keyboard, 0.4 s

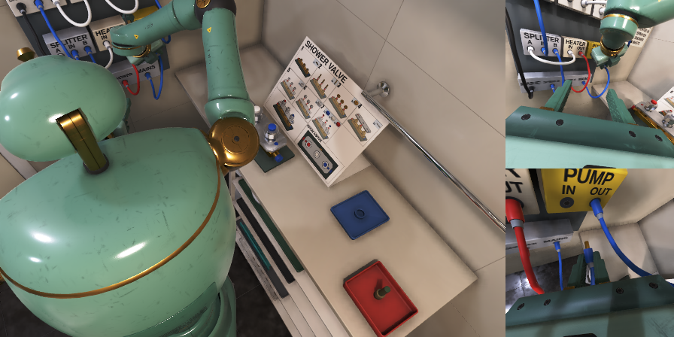R -274 730 918, 14 72 68, 81 -48 33, 15. L -343 693 657, 1 13 99, 100 0 -1, 64. Base. Camera 1762, 5 84 55, 100 -6 0

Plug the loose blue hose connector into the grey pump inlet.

R> a19 r18 w6 q7 l4 x15
